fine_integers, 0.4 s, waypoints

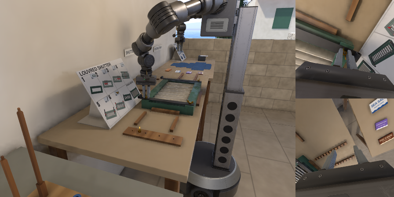R 371 -472 240, 0 0 -100, -29 -96 0, 54. L 384 428 73, 0 0 -100, 98 18 0, 13. Base. Camera 31 1357 446, 32 -87 -37, -94 -35 0
37124,-47221,23953,-31037,4619,-60,5407,38385,42805,7282,-20084,-24130,33,1294,0,0,0

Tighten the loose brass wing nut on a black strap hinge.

37134,-47206,23970,-31039,4615,-55,5407,38447,42708,7268,-27778,-14601,22,1,7,0,-1
